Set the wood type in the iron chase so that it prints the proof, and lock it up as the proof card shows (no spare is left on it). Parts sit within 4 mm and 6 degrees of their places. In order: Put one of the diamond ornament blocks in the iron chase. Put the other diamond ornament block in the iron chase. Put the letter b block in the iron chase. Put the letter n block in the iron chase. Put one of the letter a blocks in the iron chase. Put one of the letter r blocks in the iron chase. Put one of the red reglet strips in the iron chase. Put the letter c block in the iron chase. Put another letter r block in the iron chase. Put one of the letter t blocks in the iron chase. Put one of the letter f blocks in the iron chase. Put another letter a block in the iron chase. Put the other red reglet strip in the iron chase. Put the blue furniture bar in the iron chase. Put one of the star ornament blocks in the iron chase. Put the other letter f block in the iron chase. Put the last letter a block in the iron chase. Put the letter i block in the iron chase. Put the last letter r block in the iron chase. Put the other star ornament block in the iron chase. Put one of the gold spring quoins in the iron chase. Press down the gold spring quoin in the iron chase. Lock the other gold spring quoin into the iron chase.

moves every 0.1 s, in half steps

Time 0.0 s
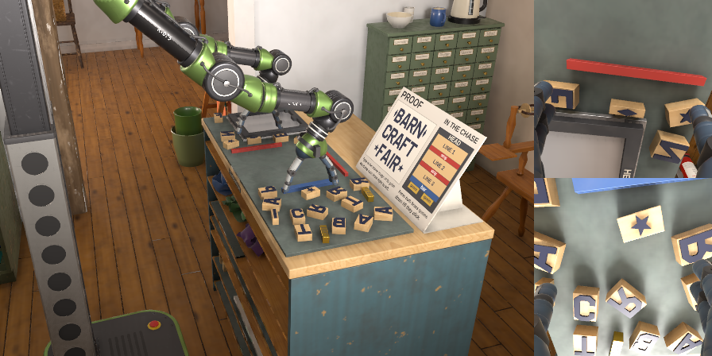C528 R527698619500600500594500535126t500425646i512574647m488574647e466612597 L488699723501600500406500465126t500575645i512426647m488426647e428612700

R496498498 L496498498t500499500i500501500m500501500
R504496499501500494500 L496498498500504500500t500491500i500509500m500509500
R517494503506500487500 L496498498500508500500t500488500i500512500m500512500
R527490504507502478500 L497496499500520500500t500489500i500511500m500511500
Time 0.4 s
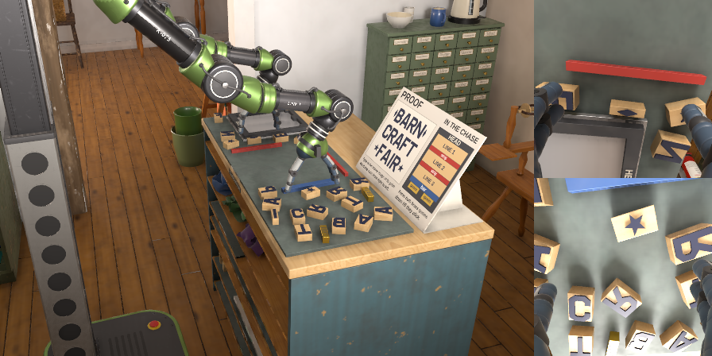C528 R529698619504600502594496534126t500425646i512574647m488574647e466613596 L488699722500600500405500468112t500565646i512436647m488436647e428612700

R529488500511502473500 L497496499500532500500t500489500i500511500m500511500
R523484492512504468500 L493496504500548500500t500489500i500511500m500511500
R516480485514504462500 L489498512500564500500t500489500i500511500m500511500
R502476477512504461500 L483498528500576500500t500489500i500511500m500511500
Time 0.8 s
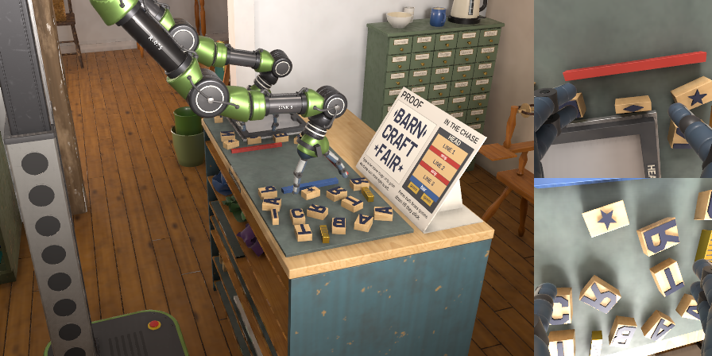C528 R533695618523597508592475531126t500425646i512574647m488574647e457621592 L488699724500600499400500497086t500552646i512449647m488449647e428613698

R487472473512504463500 L473496546502580499500t500489500i500511500m500511500
R471472467511504466500 L463492575502574499500t500489500i500511500m500511500
R457474464509504470500 L449490598501564502500t500489500i500511500m500511500
R440476460508504473500 L443484617501548502500t500489500i500512500m500512500
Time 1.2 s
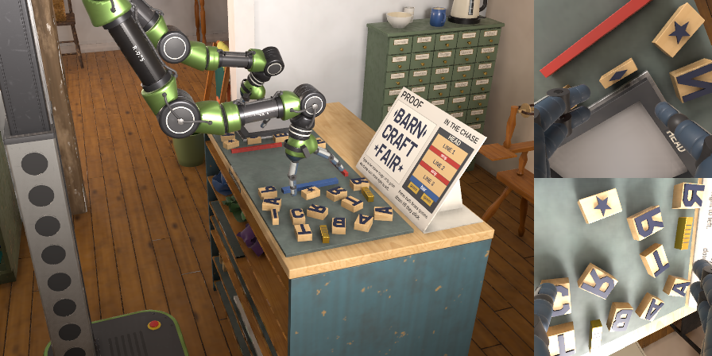C528 R529691613541590513586456527126t500425646i512574647m488574647e440632585 L482698737500600499408501539059t500538646i512463647m488463647e421619698

R432476459506504477500 L438478624501534502500t500488500i500512500m500512500
R422478458506504480500 L439470626502520499500t500488500i500512500m500512500
R413480459505504482500 L440464623t500491500
R406482459504504488500 L439460622t500491497i500507498m500507498
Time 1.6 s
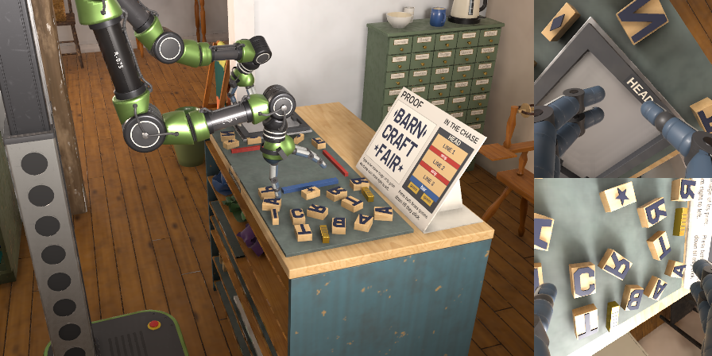C528 R516687606552584515581446524126t500425646i512574647m488574647e420638578 L472693758501600499413501549033t500525646i512475647m488475647e414621705

R399484459503504491500 L440454621t500496500i500504500m500504500
R393484458502504492500 L447454612t500493498i500505499m500505499
R386486458501504494500 L454458597t500486495i500511497m500511497
R382486458 L465466574501500502500t500498500i500502500m500502500
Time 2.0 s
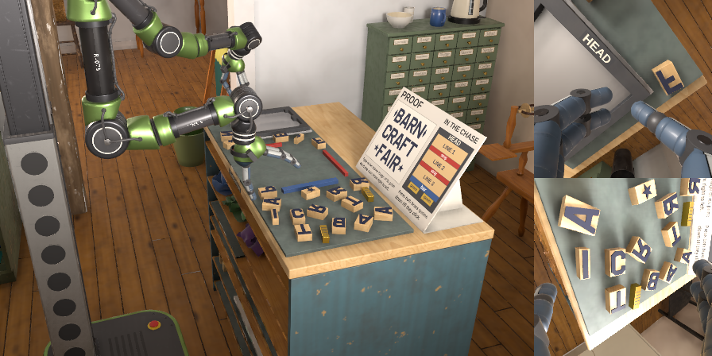C528 R500685600556581515579442521126t500425646i512574647m488574647e400639573 L464686775501600499413501549018t500517643i512482645m488482645e412619714

R380488459500502500500 L475476550t500494499i500506499m500506499
R377488459499502503500 L487484528t500508503i500496502m500496502
R373484457499502506500 L494490513t500506502
R370486459498502508500
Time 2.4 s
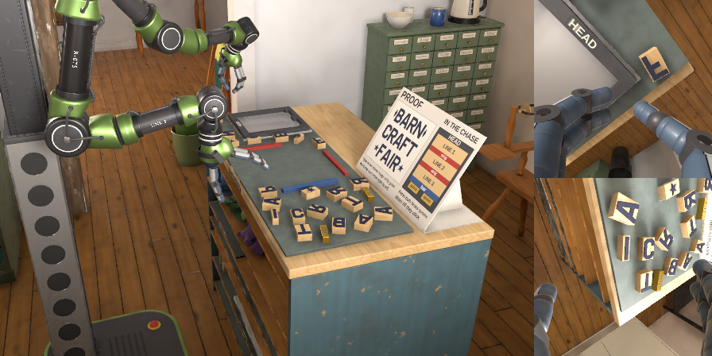C528 R477682592555582514580443520126t500425646i512574647m488574647e379636567 L461683783500600499413501549021t500520645i512481646m488481646e412617717

R369490461497502509500
R368494463496502512500
R364494460497502514500
R361494460497502517500
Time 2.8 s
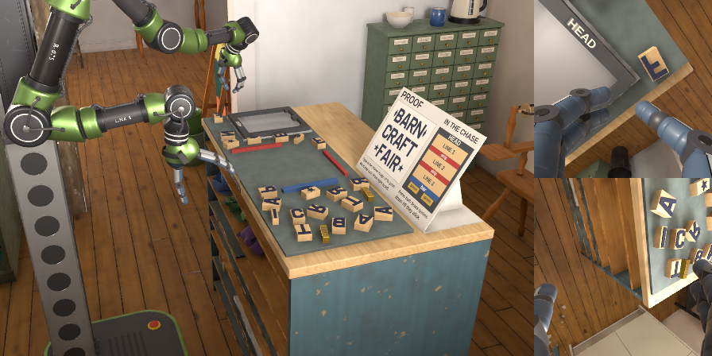C528 R454681586549586512584449521126t500425646i512574647m488574647e359627563 L461683783500600499413500549023t500521645i512480647m488480647e412617717

R358496459496502519500
R354496460494500523500
R349496460493500526500
R359496464493500526500
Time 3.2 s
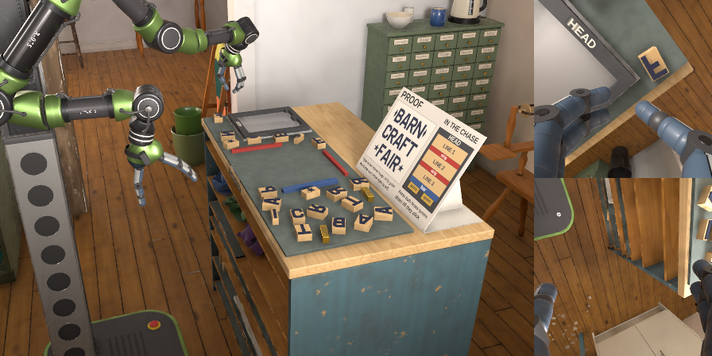C528 R428680579537592509590462522126t500425646i512574647m488574647e342614560 L461683783500600499413500549023t500521645i512480647m488480647e412617717

R378498470494500523500
R406500478496500519500
R435500485497500514500
R462500489
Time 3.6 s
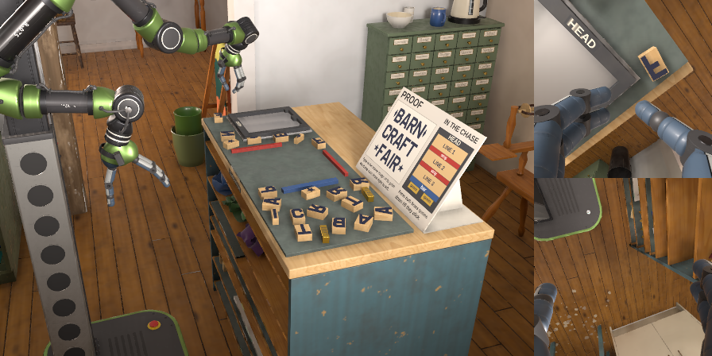C528 R414680576528596507593471522126t500425646i512574647m488574647e332604558 L461683783500600499413500549023t500521645i512480647m488480647e412617717

hold
hold
hold
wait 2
L498498497
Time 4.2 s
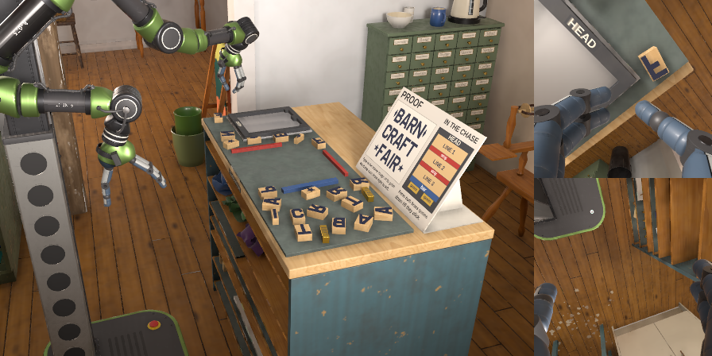C528 R412680576527596506593473523126t500425646i512574647m488574647e331602558 L461683783500600499413500549023t500521645i512480647m488480647e412617717

R498500497 L497496495
hold
hold
hold
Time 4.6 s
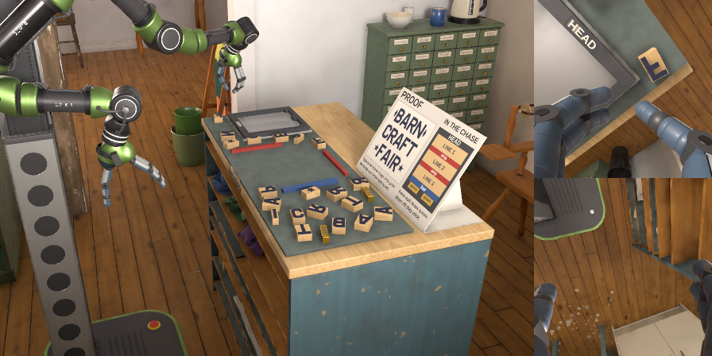C528 R412680575527596506593473523126t500425646i512574647m488574647e331602559 L461683782500600499413500549023t500521645i512480647m488480647e412617717

hold
R498500497 B502497500
B506490499
R499500496 B512480498
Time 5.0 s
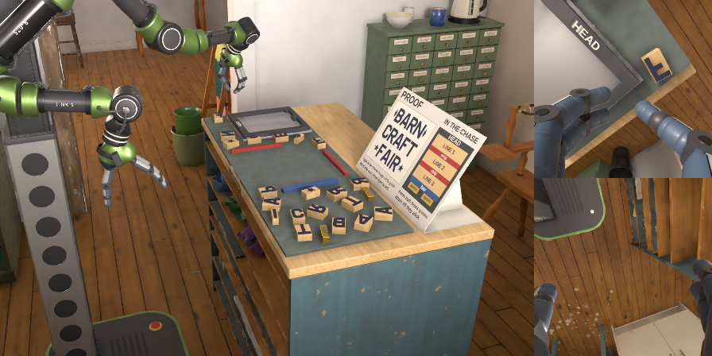C528 R413680574527596506593472522126t500425646i512574647m488574647e332602558 L463683781500600499413501550023t500521645i512480647m488480647e413617716

R504502492501500502500 B519470497
R508502490 B524461497
B528454496
B531450495
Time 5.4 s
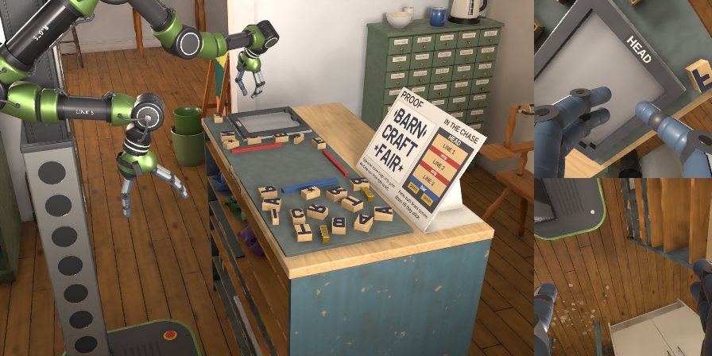C528 R430680560526596506594473521126t500425646i512574647m488574647e346602549 L482683766500600499414500551023t500521645i512480647m488480647e429618703

B533447495
B534446495
B533447495
B531450496
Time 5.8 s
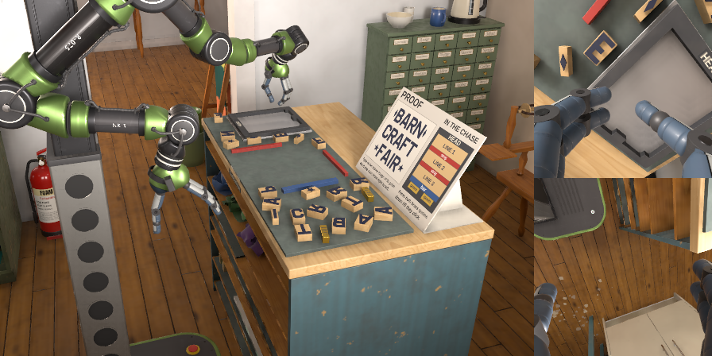C528 R451680541526596506594473520126t500425646i512574647m488574647e368602531 L507683747500600499414500552023t500521645i512480647m488480647e453617685

B528454496
B524460496
B519468497
B514478498
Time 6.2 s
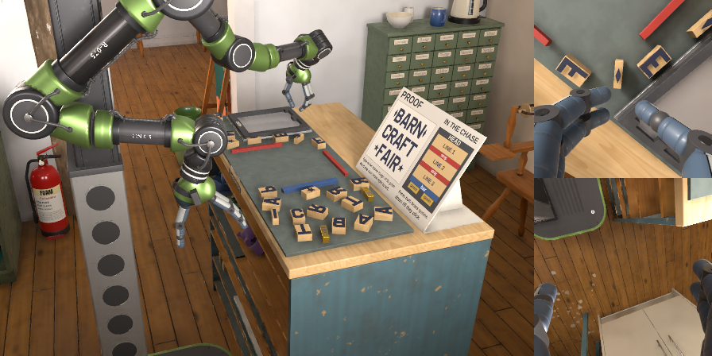C528 R466681528526596506595473519126t500425646i512574647m488574647e383602518 L523683733500600500415500553023t500521645i512480647m488480647e469618671

B508488499
hold
hold
hold
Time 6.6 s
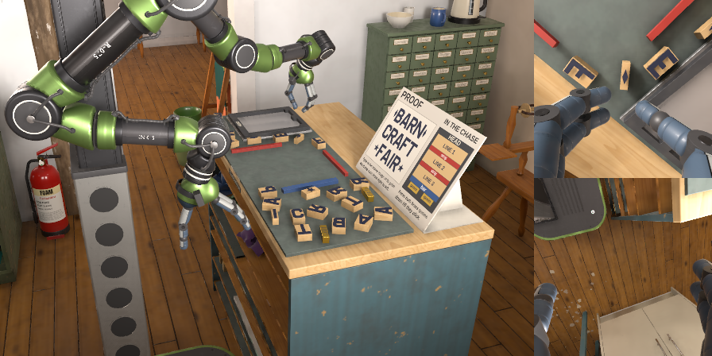C528 R467680527527596505594473519126t500425646i512574647m488574647e385602516 L524683732500600499415500553023t500521645i512480647m488480647e472618669

hold
hold
hold
hold
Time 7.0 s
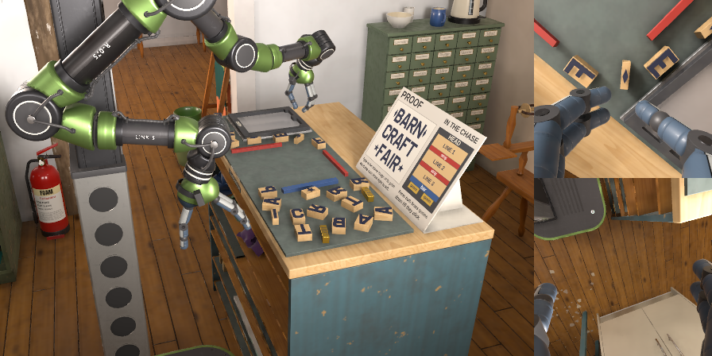C528 R467680527526596505594473519126t500425646i512574647m488574647e386602516 L525683732500600499415500553023t500521645i512480647m488480647e473617669

hold
hold
hold
R499508498e500510500 L499506498e500508500
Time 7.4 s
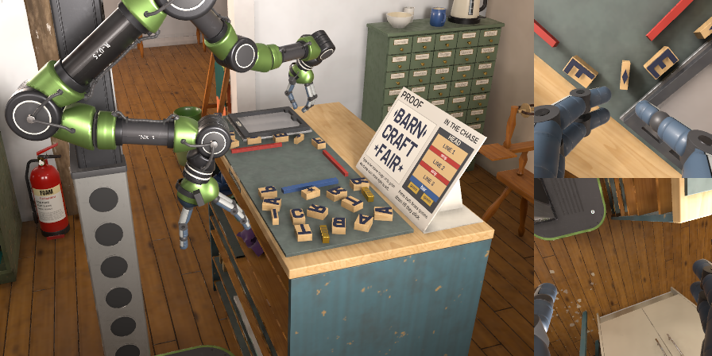C528 R467680527527596505594473519126t500425646i512574647m488574647e386602516 L524683732500600499415500553023t500521645i512480647m488480647e473618669

R501524497e500526500 L501522497e500524500
R501544497e500542500 L501542497e500540500
R499558498e500552500 L499556498e500550500
R499562498e502556499 L499560498e500552500
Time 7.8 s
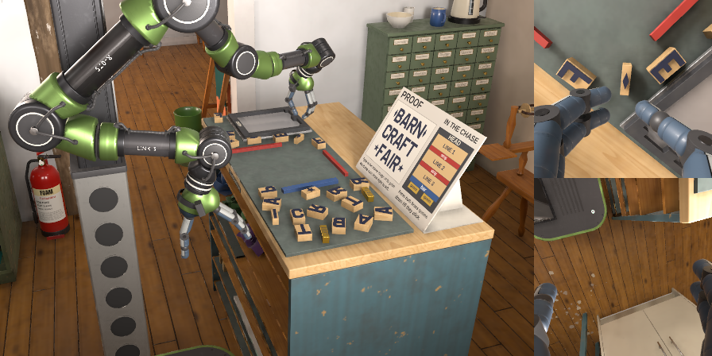C528 R467688527526596505594473519126t500425646i512574647m488574647e386608516 L524691732500600499415500553023t500521645i512480647m488480647e473623669

R499558498e500554500 L497556499e500554500
R499546498e498552501 L498544497e499554498
R498530497e497538499 L498528497e499542498
hold
